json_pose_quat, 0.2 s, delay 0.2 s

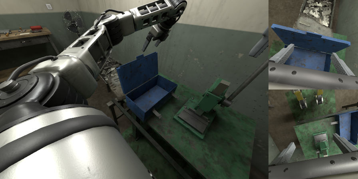R 341 -22 566, 0 0 -100, 0 100 0, 110. L 550 419 430, 0 50 -87, 100 0 0, 108. Camera 95 61 616, 49 54 -69, 74 -67 0
{"right": {"position": [0.341, -0.022, 0.566], "rotation": [0.000, 0.000, 1.000, 0.001], "gripper": 0.110}, "left": {"position": [0.550, 0.419, 0.430], "rotation": [0.183, -0.684, -0.682, -0.184], "gripper": 0.108}}

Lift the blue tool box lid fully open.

{"done": true}
